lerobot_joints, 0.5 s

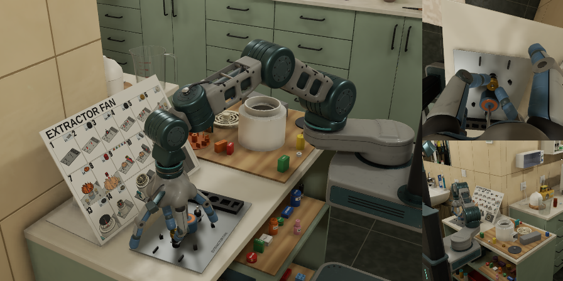R joints -21 -48 50 63 2 69 101, 393 522 55, 0 -3 -100, 84 -55 2, 19, tips 0 -18 157, 97 0 155, 0 20 156, -98 0 155. Torso joints 521. Base. Camera -175 1286 797, 46 -75 -47, -86 -51 -1
{"j1.pos": -21.4, "j2.pos": -48.2, "j3.pos": 50.0, "j4.pos": 62.7, "j5.pos": 1.9, "j6.pos": 69.0, "j7.pos": 101.1, "grip.pos": 12, "thumb_x.pos": 0.0, "thumb_y.pos": -18.5, "thumb_z.pos": 157.0, "index_x.pos": 97.4, "index_y.pos": 0.0, "index_z.pos": 155.3, "middle_x.pos": 0.0, "middle_y.pos": 19.9, "middle_z.pos": 156.4, "ring_x.pos": -97.5, "ring_y.pos": 0.0, "ring_z.pos": 155.3, "t1.pos": 521.3, "forward.pos": 0.0, "left.pos": 0.0, "turn_left.pos": 0.0}

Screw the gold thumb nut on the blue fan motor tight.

{"j1.pos": -24.3, "j2.pos": -43.4, "j3.pos": 48.8, "j4.pos": 64.8, "j5.pos": -1.1, "j6.pos": 67.9, "j7.pos": 139.9, "grip.pos": 2, "thumb_x.pos": 0.0, "thumb_y.pos": -11.2, "thumb_z.pos": 153.8, "index_x.pos": 97.5, "index_y.pos": 0.0, "index_z.pos": 155.2, "middle_x.pos": 0.0, "middle_y.pos": 9.6, "middle_z.pos": 151.7, "ring_x.pos": -97.6, "ring_y.pos": 0.0, "ring_z.pos": 155.2, "t1.pos": 521.3, "forward.pos": 0.0, "left.pos": 0.0, "turn_left.pos": 0.0}
